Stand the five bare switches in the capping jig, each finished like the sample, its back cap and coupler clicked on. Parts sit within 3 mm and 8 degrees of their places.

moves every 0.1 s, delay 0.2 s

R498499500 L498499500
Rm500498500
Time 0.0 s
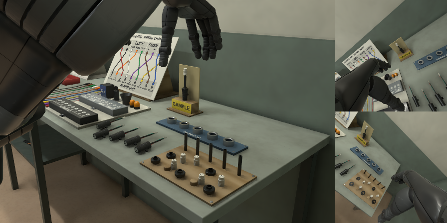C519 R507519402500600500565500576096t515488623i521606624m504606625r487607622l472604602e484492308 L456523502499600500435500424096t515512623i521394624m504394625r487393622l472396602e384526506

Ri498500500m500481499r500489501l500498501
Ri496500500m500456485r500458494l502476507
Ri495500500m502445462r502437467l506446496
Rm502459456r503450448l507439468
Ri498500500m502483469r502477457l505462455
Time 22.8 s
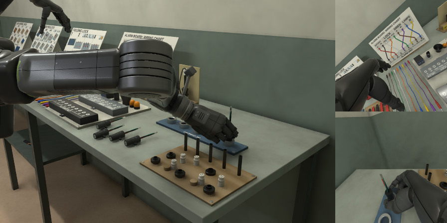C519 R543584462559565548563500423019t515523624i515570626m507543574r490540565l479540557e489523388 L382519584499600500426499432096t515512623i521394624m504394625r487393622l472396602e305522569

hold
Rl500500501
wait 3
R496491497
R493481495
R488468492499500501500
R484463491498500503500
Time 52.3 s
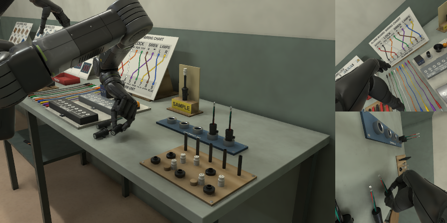C519 R461584482479582447593500463009t515530624i515562625m507545563r490542556l478542551e475504455 L382519584499600500426499432096t515512623i521394624m504394625r487393622l472396602e306523570

R518489498513504491500
R519490497513504490500
R518489497513504490500
R518489497514504490500e501487481
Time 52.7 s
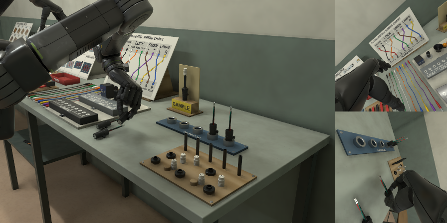C519 R468576482486591461591496458009t515530624i515562625m507545563r490542556l478542551e476496447 L382519584499600500426499432096t515512623i521394624m504394625r487393622l472396602e306523570

R517489498514505490500
R518489498514505490500
R518490498513504490500
R518491497513504490500
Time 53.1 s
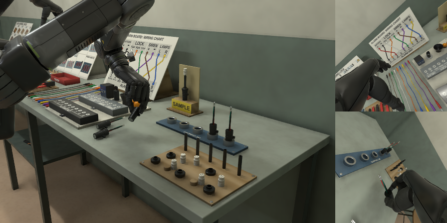C519 R476572482498598480587492451009t515530624i515562625m507545563r490542556l478542551e477490438 L382519584499600500426500432096t515512623i521394624m504394625r487393622l472396602e305522570

R518491497514504490500
R518491498514504490500
R519491498514505490500
R520492498514505490500
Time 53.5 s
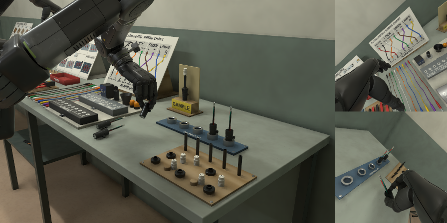C519 R484569482512599499582490444009t515530624i515562625m507545563r490542556l478542551e478488431 L382520584499600500426499432096t515512623i521394624m504394625r487393622l472396602e305522570

R521495498514504491500
R522497498513504491500
R524500498513505490500
R525502498514504490500e511516487
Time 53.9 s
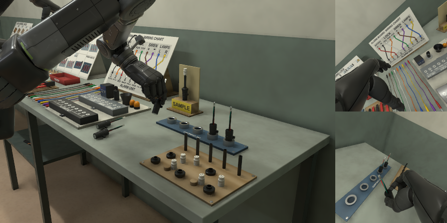C519 R492566483526595517577491437009t515530624i515562625m507545563r490542556l478542551e479488424 L382519584499600500426499432096t515512623i521394624m504394625r487393622l472396602e305522570

R527503498514504490500
R528504498514504490500e514523486
R527504498514505490500e513525487
R527504497514505490500
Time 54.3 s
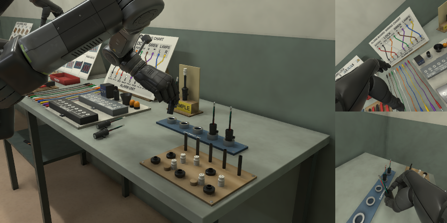C519 R504567483540586533572493431009t515530624i515562625m507545563r490542556l478542551e483493418 L382519584499600500426499432096t515512623i521394624m504394625r487393622l472396602e305522570

R526505498514504490500e510523489
R525505500513504490500e510525492
R519514500510504492500
R512522500507502495500
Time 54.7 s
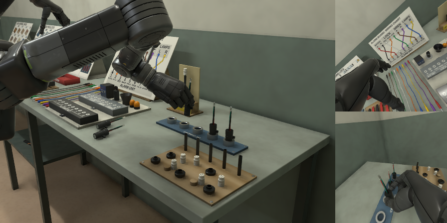C519 R516568484554571545566497425009t515530624i515562625m507545563r490542556l478542551e488503413 L382519584499600500426499432096t515512623i521394624m504394625r487393622l472396602e305522570

R506520500
R502515499
R500507499
hold
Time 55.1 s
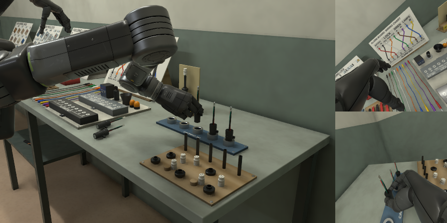C519 R522575484561562550564500423009t515530624i515562625m507545563r490542556l478542551e490511414 L382520584499600500426499432096t515512623i521394624m504394625r487393622l472396602e305522570

hold
hold
R500500499
R500501499
R500504499500500501500
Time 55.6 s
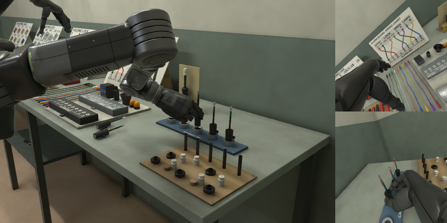C519 R522577484561562550564500423009t515530624i515562625m507545563r490542556l478542551e491512414 L382519584499600500426499432096t515512623i521394624m504394625r487393622l472396602e305522570

R500505499
R500506499
R500506499
R500506499
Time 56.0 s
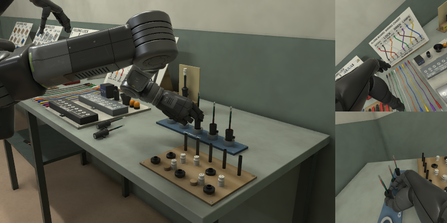C519 R522579484560562550564501423009t515530624i515562625m507545563r490542556l478542551e491513415 L382519584499600500426499432096t515512623i521394624m504394625r487393622l472396602e305522570

R500506499
R500505498
R500505498
R500503499
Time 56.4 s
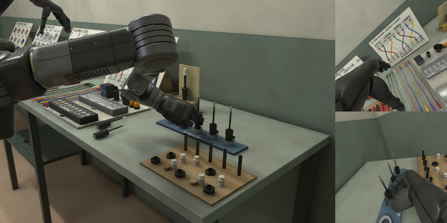C519 R522582484560562550564501423009t515530624i515562625m507545563r490542556l478542551e491515416 L382519584499600500426499432096t515512623i521394624m504394625r487393622l472396602e305522570

R500502500
hold
R500499499
hold
